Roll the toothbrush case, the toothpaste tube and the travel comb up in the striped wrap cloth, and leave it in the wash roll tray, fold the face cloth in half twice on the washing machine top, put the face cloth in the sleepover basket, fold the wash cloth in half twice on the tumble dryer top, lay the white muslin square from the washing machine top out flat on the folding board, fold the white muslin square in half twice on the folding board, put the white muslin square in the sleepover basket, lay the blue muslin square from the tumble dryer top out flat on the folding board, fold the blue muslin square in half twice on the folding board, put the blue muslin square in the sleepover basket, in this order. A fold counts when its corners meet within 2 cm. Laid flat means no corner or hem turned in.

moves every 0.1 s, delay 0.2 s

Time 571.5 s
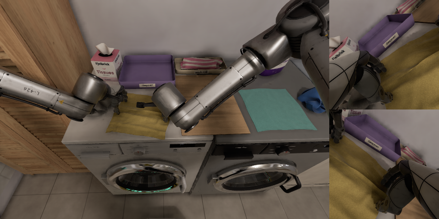C549 R502629356500600502513498599044t514520634i525580635m507580635r489577632e573530332 L452629367501600501485501401059t513480635i524409637m506400636r489401632e380528310 E500549

L503500505t501495500i500507499m500508500r500509500
Lt501491500i500510500m500510500r500510500
Lt501496500i500510500m500511500r500511500
Lt500498500i500511500m500511500r500511500
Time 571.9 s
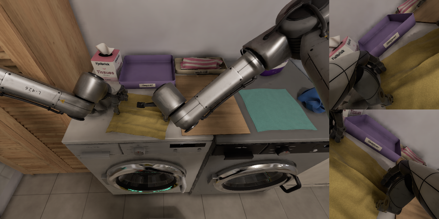C549 R502629357500600502512498599042t514521634i525580635m507580635r489580632e574531331 L452629368501600501487501401063t513485634i525407635m506404635r489406631e381529311 E500549

R501500499 L501501499t500498500i500505500m500510500r500505500
R501503499 L501503500i500504500m500505500r500504500
R501504499 L501504500t500497500i500502500m500503500
R501504499 L501504499t500494499i500506499m500502499
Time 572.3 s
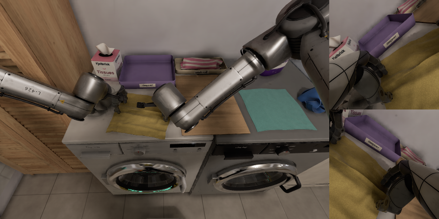C549 R502629357500600503512497599042t514522634i525580635m507580635r489580632e574531332 L452629368501600501487501401045t514480634i525419635m506418635r489419631e381529311 E500549

R501504499 L501504498t500499500i500501500m500501500
R501504499 L500503499
R500503499 L500503499
R500503499 L501503499
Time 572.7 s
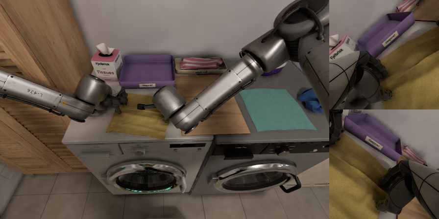C549 R502631357500600503512497599042t514522634i525580635m507580635r489580632e574533332 L452631368501600501487501401037t514475634i525423635m506421635r489421631e381531311 E500549

L501504499
R501503499
hold
R501503500500500500500 Lm501500500
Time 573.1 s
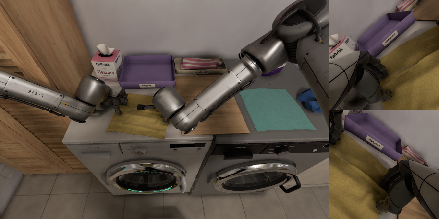C548 R502632357500600503512497599042t514522634i525580635m507580635r489580632e573534333 L452632369501600501487501401039t514476634i525422635m506421635r489421631e381532312 E500549

Rt500499501 Lt500502501
hold
hold
R501498499t499497500i500502500m500502500r500502500 L501498499t499505500i500497500m500497500r500498500
R501494498 L501494498t499504500i500498500m500499500r500499500
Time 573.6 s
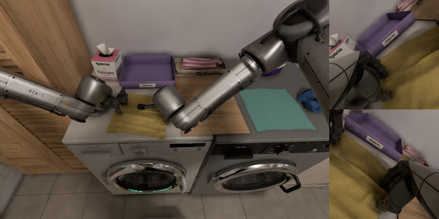C548 R502632357500600502512498599042t514522634i525580635m507580635r489580632e574533333 L452632369501600501487501401039t514476634i525422635m507421635r489421631e381531312 E500549

R500493494501502500500 L500493492501502501500t499507500i500496500m499496500r500496500
R499494490500504500500 L499494485501505501500t499506500i500493500m499493500r500493500
R499496491 L499496488t499508500i500491500m500490500r500490500
R500499496t500501500 L500499495t499506500i500492500m500492500r500492500
